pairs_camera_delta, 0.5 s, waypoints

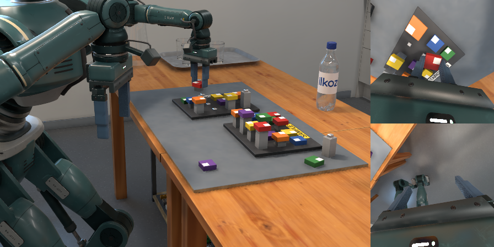R -136 -5 967, 0 94 35, -21 34 -92, 110. L 49 -138 1700, 0 94 35, -73 -24 64, 35. Base. Camera 1308, 0 -94 -35

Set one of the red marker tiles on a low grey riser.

R: position x=+0 y=+0 z=+0 | L: position x=+12 y=+11 z=+53 rotation rx=+0.3 ry=+25.2 rz=+9.2 grip=-9 | base forward=+0 left=+0 turn_left=+0.0
